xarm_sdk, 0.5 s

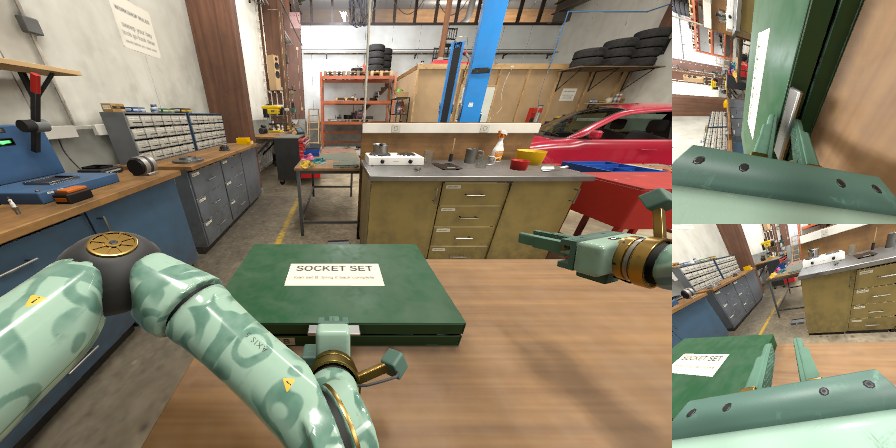R 596 -389 217, 93 26 -25, 27 -96 -1, 28. L 509 4 66, 90 0 -43, -43 0 -90, 21. Base. Head 0 26. Camera 212 0 432, 90 0 -43, 0 -100 0
right.set_servo_cartesian([596.0, -388.8, 217.3, -178.1, -75.3, 13.7])
right.set_gripper_position(215)
left.set_servo_cartesian([508.9, 3.8, 65.7, -115.2, -0.1, -89.9])
left.set_gripper_position(161)
base.move(0.0, 0.0, 0.0)
head.move(-0.1, 25.7)

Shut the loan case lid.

right.set_servo_cartesian([596.1, -388.9, 217.2, -178.1, -75.3, 13.7])
left.set_servo_cartesian([508.2, 3.6, 60.7, -115.0, -0.1, -89.8])
left.set_gripper_position(157)
head.move(-0.1, 25.9)
